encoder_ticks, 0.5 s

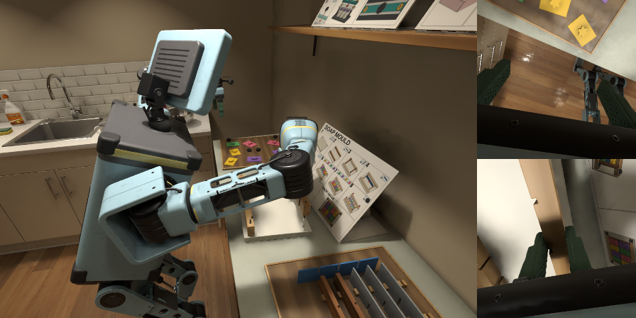R joints 127 14 -97 77 -78 88 -14, 554 -42 137, 0 0 -100, 97 -24 0, 24. L joints 20 119 19 105 121 -94 22, 397 447 281, 0 0 -100, 0 -100 0, 110. Torso joints 416. Base. Camera 117 -729 674, 26 83 -49, 94 -33 -4
3493,2203,940,2924,1160,3047,1893,24,2281,3397,2264,3246,3423,980,2304,110,416,0,0,2048

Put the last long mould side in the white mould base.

3485,2201,935,2920,1156,3045,1891,0,2281,3396,2264,3246,3422,980,2304,110,416,0,0,2048
